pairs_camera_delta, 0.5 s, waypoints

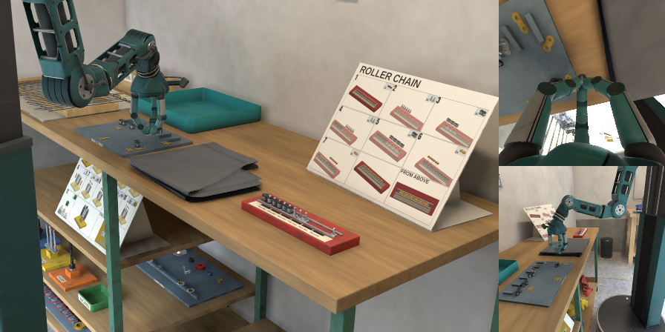R -259 -98 1705, -3 94 34, -18 33 -93, 3, tips 0 -10 153, 8 5 152, -9 5 152. Base. Camera 551, 3 -94 -33

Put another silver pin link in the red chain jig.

position x=+123 y=+52 z=-142 rotation rx=-0.7 ry=+12.8 rz=+4.5 grip=-3 thumb thumb_x=+0 thumb_y=+4 thumb_z=-2 index index_x=+0 index_y=-1 index_z=-1 middle middle_x=+2 middle_y=-2 middle_z=-1 | base forward=+0 left=+0 turn_left=+0.0
